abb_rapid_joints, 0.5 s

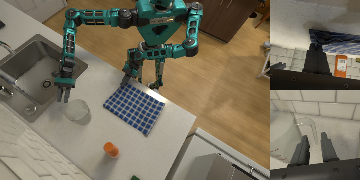R joints 87 104 -98 96 55 -17 -142, 460 -639 119, 86 -28 -43, -31 -95 0, 27. L joints 91 -21 -111 88 -149 53 -89, 369 -293 33, 52 -61 -59, 76 65 0, 2. Torso joints 210. Camera 865 -345 933, -44 12 -89, 19 98 4
T_ROB_R: MoveAbsJ [86.6,103.6,-98.4,96.4,54.6,-16.7,-141.6], vmax, fine, tool0;
T_ROB_R: g_MoveTo 27.2;
T_ROB_L: MoveAbsJ [90.5,-20.7,-111.2,88.1,-148.9,52.9,-89.3], vmax, fine, tool0;
T_ROB_L: g_MoveTo 2.3;
Set_torso [209.6];

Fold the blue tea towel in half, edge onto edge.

T_ROB_L: MoveAbsJ [91.2,-20.4,-110.6,88.9,-147.9,53.2,-89.6], vmax, fine, tool0;
T_ROB_L: g_MoveTo 0.5;
